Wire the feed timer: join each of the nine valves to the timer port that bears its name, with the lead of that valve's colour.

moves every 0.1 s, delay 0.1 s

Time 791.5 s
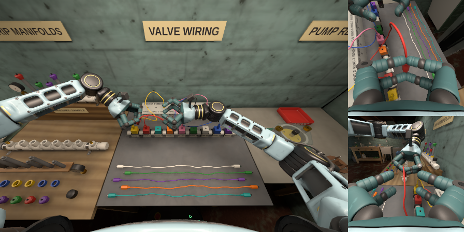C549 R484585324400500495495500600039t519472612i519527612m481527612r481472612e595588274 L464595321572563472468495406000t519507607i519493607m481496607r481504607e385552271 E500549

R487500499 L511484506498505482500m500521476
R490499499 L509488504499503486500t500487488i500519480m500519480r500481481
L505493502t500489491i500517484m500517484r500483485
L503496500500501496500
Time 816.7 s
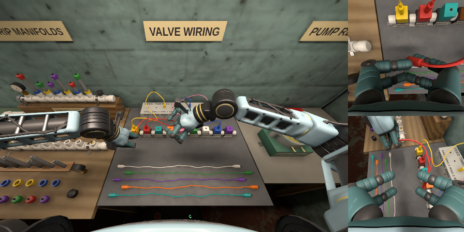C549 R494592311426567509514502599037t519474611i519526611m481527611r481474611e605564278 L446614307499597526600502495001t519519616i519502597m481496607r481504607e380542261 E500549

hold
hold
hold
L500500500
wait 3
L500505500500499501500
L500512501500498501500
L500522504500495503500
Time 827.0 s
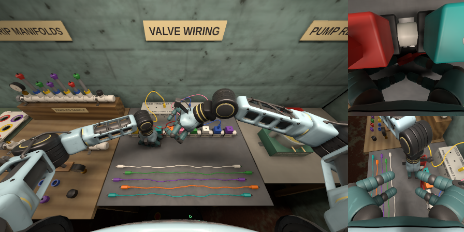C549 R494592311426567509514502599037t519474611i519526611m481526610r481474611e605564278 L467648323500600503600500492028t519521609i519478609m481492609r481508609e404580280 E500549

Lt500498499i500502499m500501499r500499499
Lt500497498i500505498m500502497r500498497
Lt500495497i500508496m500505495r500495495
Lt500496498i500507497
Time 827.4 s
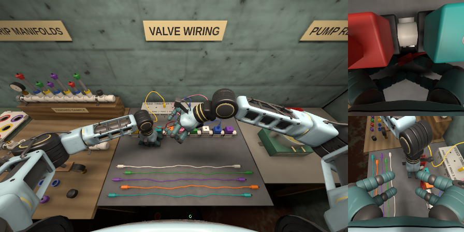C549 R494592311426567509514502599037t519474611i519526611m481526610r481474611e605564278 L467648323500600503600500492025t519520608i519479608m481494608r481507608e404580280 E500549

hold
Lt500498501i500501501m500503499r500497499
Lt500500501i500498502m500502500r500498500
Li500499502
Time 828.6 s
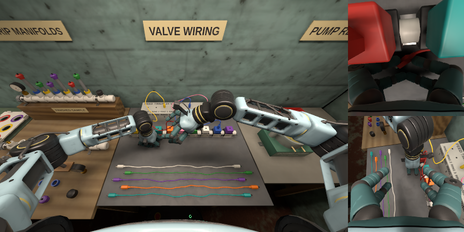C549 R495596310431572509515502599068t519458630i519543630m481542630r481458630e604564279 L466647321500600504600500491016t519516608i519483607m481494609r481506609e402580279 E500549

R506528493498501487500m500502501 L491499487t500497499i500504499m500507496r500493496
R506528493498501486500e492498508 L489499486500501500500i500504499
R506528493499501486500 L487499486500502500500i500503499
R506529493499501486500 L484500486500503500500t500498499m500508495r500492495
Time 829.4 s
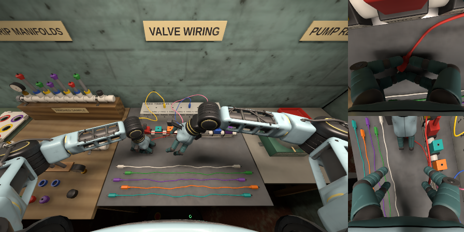C549 R499616306455589507517501599072t519456631i519544631m481544631r481456631e598565284 L457647313500600503599501485008t519512607i519488606m481495609r481505609e393578272 E500549

R504518496499500491500 L480500484500504499500
R505511496499501494500 L478500484501503498500
R505505496 L476500482502501496500t500499500
R505502496500503497500 L477500482503499494500i500503499
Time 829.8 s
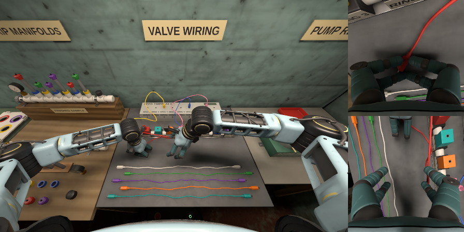C549 R499620305461592505514500599072t519456631i519544631m481542631r481456631e594566284 L453647308494600500597506475008t519512607i519488606m481495610r481505610e391577269 E500549

Rm500503499 L479501484r500490493
L482502486506495490500m500510493
Rm500504499 Lt500498499
Rm500504499
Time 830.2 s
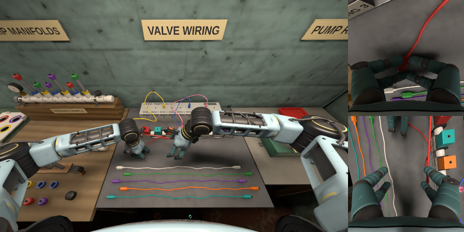C549 R498621304461592505513500599072t519456631i519544631m481542631r481456631e594566283 L451647306492600497595507470008t519512607i519488607m481495610r481505610e390576268 E500549

Rm500504499
Rm500504499
Rm500504499
R504499496499505497500m500504499
R501498497499504497500m500504499
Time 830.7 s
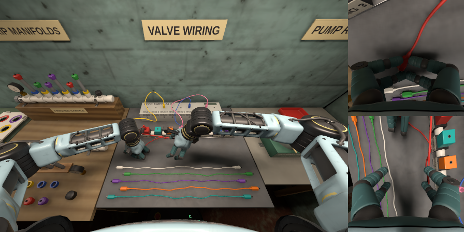C549 R499621304461592505513500599072t519456631i519544631m481543631r481456631e594566283 L451647306493600496595506470007t519511607i519488607m481495610r481505610e390576268 E500549

R496498498499503496500m500504499
R490497499499501496500
R486496499500499495500
R483496499500498495500
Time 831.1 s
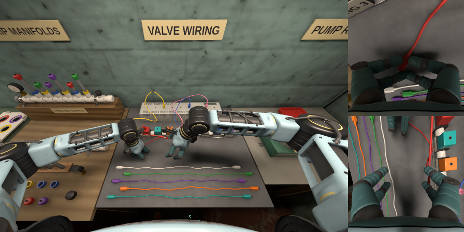C549 R496620304463593504511500599072t519456631i519544631m481545631r481456631e590566286 L450646306492600496595506471007t519511607i519488607m481495610r481505610e389576267 E500549

R482496500500497495500
R479496501500496496500m500499500e475494513
R482498505499496497500m500498501 Li500502499m500509494r500491494e494495495
R486499505499496498500m500497501 Lt500500501m500508495r500492495
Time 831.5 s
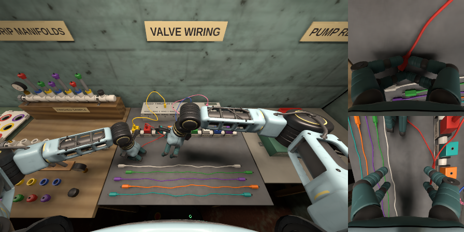C549 R492619307468595502507500600072t519456631i519544631m481547630r481456631e584565293 L448648306499600502597501476007t519511607i519488607m481495610r481505610e386575265 E500549

R491498502 L502500501501499499500r500491494
R494498499 L501500500t500499500i500503498m500509494
Lm500510493r500490493
hold
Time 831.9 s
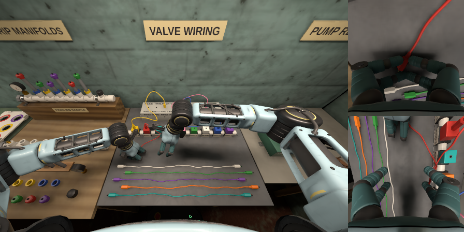C549 R488619307470595501504500600072t519456631i519544631m481544631r481456631e580564294 L448647306501600503597500478007t519511607i519488607m481495610r481505610e385573264 E500549

hold
hold
R504500496501496499500
R508500493501492499500
R513501487501487497500
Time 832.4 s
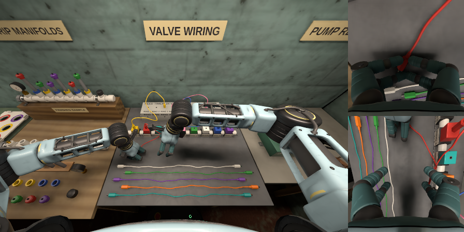C549 R489619307470595500500500600072t519456631i519544631m481544631r481456631e581564293 L448647306501600504597500478007t519511607i519488607m481495610r481505610e385573264 E500549

R518502483501483496500
R521502480502480496500
R522502479502478495500
R522502478502477495500
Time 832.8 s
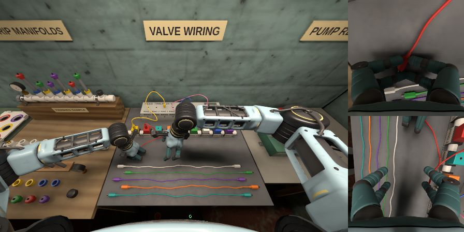C549 R495619301474597497480498598072t519456631i519544631m481544631r481456631e585563292 L448647306501600504597500478007t519511607i519488607m481495610r481505610e385573264 E500549

R522503478501477495500
R522503478501478495500
R522503478501478495500
R522502478502478495500
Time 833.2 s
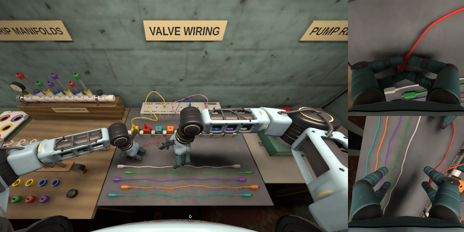C549 R502620294481598493456498590072t519456631i519544631m481544631r481456631e588563291 L448647306501600504597500478007t519511607i519488607m481495610r481505610e385573264 E500549

R522502478502478495500e509494496
R520502480501480495500e508493497
R519502482501483496500
R515502485500489497500
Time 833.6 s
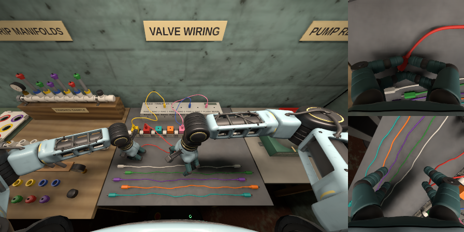C549 R509621288488599491437499578072t519456631i519544631m481544631r481456631e592561289 L448647306501600503597500478007t519511607i519488607m481495610r481505610e385574264 E500549

R513501488
R510500490500498499500
R510500491
R510500491m500496500
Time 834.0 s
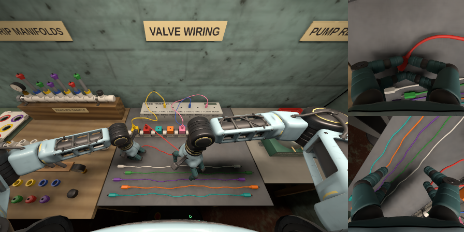C549 R512622284489599491433499574072t519456631i519544631m481549631r481456631e594561288 L448647306501600503597500478007t519511607i519488607m481495610r481505610e385574264 E500549

R510500491m500493500
R509500492m500490500
R507500493m500486501
R505500495m500484501
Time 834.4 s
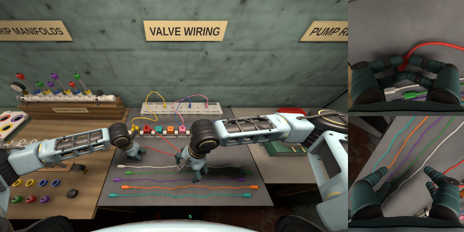C549 R515622282490599491433500574072t519456631i519544631m481546630r481456631e597561286 L448647306501600503597500478007t519511607i519488607m481495610r481505610e385574264 E500549

Rm500495501
Rm500502500
hold
hold
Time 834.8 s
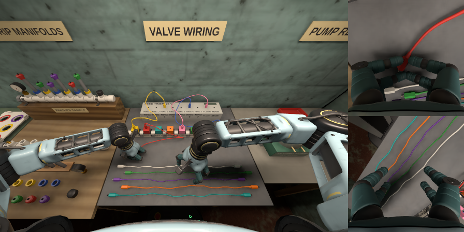C549 R515622282490599491433500574072t519456631i519544631m481543631r481456631e597561286 L448647306501600503597500478007t519511607i519488607m481495610r481505610e385574264 E500549

Rm500502500
Rt500503496i500496493m500497493r500504493 Lm500508495r500492495
R500497503499502503500t500513485i500485482m500485482r500515482 Li500501500m500503499r500497499
R499494507498504506500t500515482 Lt500501500i500499500m500499500r500501500
R497490514496508510500t500511487i500490488m500490488r500510488 Lt500503500i500497500m500497500r500503500
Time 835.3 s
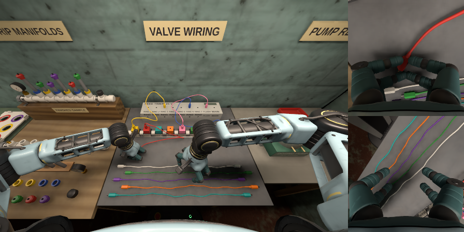C549 R515621283487599490434499575049t519467619i519532619m481532619r481468619e598561285 L448647306501600503597500478008t519511607i519488608m481494611r481506611e385574264 E500549

R495486519495511513500t500504498i500492497m500492497r500509497 Lt500506500i500495500m500495499r500505499
R494483522493513516500t500502498i500498497m500498497r500502497 L500497500t500509501i500490501m500487499r500513499
R494482524493514517500t500507496i500489495m500490495r500511495 L500492499t500505501i500492501m500487499r500513499
R494482524493514518500t500515491i500480488m500480488r500520488 L500486499500501500500t500502501i500497501
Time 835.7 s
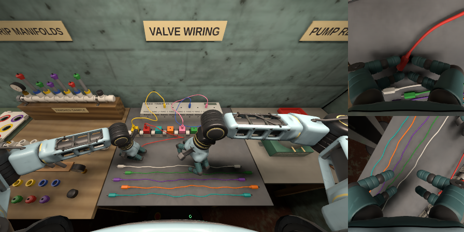C549 R512616289470594486445495584036t519474613i519526613m481525613r481475613e603561280 L448647306501600503597500478023t519519608i519480608m481484610r481516610e385573264 E500549

R494482525493515518500t500501499i500497498m500497498r500503498 L500482499498503501500t500500501i500501501m500496499r500504499
R494483524493515518500t500495501i500507501m500507501r500492501 L500483500495507503500
R494483525493515518500t500491503i500513504m500513504 L499487501492511505500
R494483525494514518500 L498491501489515506500r500499500
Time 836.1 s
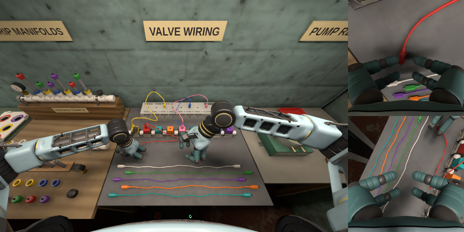C549 R510611297450586485461493592033t519475612i519523611m481523611r481477611e608562276 L448642306498600499596501472022t519519609i519480609m481481609r481520609e386572266 E500549

R494482524493514518500r500496501 L497493501488517507500
R494482524493515517500 L498494501487518508500
R493482524493515517500 L498494501487519508500
R493483524493515517500 L498495501486519508500
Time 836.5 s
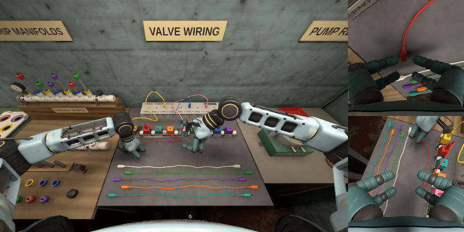C549 R507605305433573488477495597038t519473612i519527612m481527611r481473611e610564273 L446640306489598487588503453022t519519609i519481609m481481609r481519609e390572271 E500549

R494484523494514517500 L497495501486519508500
R495486519495512515500e503504495 L498495501487518508500
R496489515496509512500 L498495501487518508500
R497493509498506508500 L498496500489515507500
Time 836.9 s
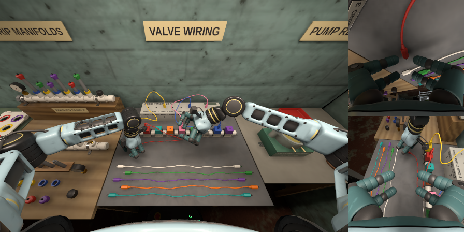C549 R505599312420560494492499600038t519473612i519527612m481527611r481473612e611565271 L445638306477594475576502436022t519519609i519481609m481481609r481519609e396573277 E500549

L498496500492512505500
L499498500495507503500
hold
L500499499499502501500
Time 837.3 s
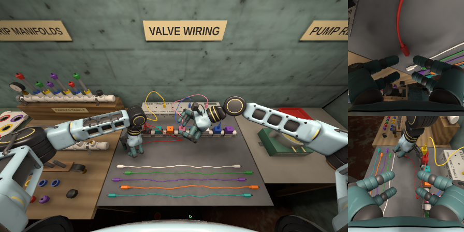C549 R505599314418557496494499600038t519473612i519527612m481527611r481473612e611566271 L445637307470591471569500428022t519519609i519481609m481481609r481519609e399573280 E500549

R500499499
hold
hold
L500500500502502497500t500495500i500505500m500505500r500495500
L500500501503505494500
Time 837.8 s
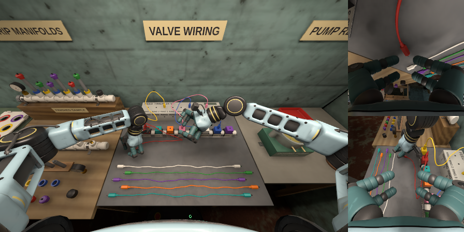C549 R505598314418557496494499600038t519473612i519527612m481527611r481473612e611566271 L445637307469591471568500427022t519519609i519481609m481481609r481519609e399573280 E500549

L500500503506509490500t500495500i500505500m500505500r500495500
L500500504508512487500t500495500i500505500m500505500r500495500
L501500505509514484500t500495500i500505500m500505500r500495500
L501500505509515483500t500495500i500505500m500505500r500495500
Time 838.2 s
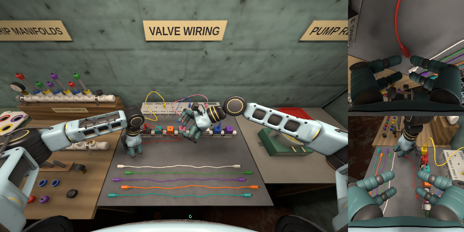C549 R505598314418557496494499600038t519473612i519527612m481527611r481473612e611566270 L445637308477595480561498421009t519512609i519487609m481487609r481513609e394572276 E500549

L501500505510516483500t500495500i500505500m500505500r500495500
L501500505510516483500t500495500i500505500m500505500r500495500
L501500505510516482500t500495500i500505500m500505500r500495500e480491478
L501501506510516482500t500498499i500503498m500503498r500497498
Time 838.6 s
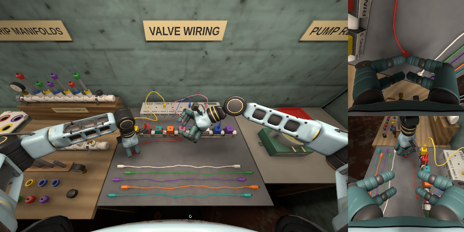C549 R505598314418557496494499600038t519473612i519527612m481527611r481473612e611566271 L446638310493599493545497411000t519507609i519492609m481492609r481507609e388570269 E500549

L501503506509515484500t500496497i500506496m500506496r500494496
L501506505508513485500t500498499i500503498m500503498r500497498
L500512503506510489500t500498499
L500517502504506493500
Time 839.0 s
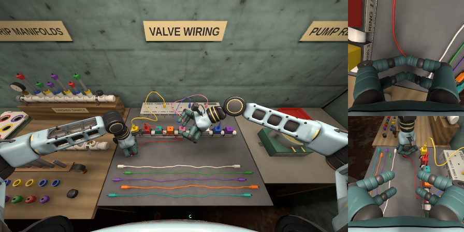C549 R505599314418557496494499600038t519473612i519527612m481527611r481473612e611566271 L447639313510599502530499405000t519505609i519493609m481494609r481506609e383569263 E500549

L500519500t500499499
L501516499
L504511497m500502498r500498498
L507506496i500502498
